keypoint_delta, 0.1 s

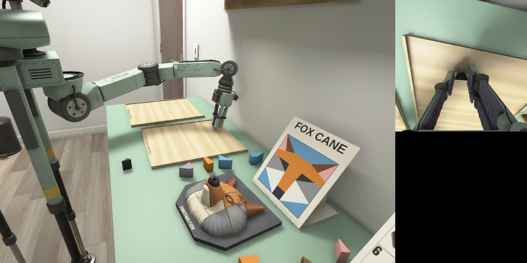R 96 418 930, -18 98 -11, 52 0 -86, 23. Base. Camera 1311, 1 45 89, 100 -2 0

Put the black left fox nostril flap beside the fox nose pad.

R479477497538505511526505526 B500500500
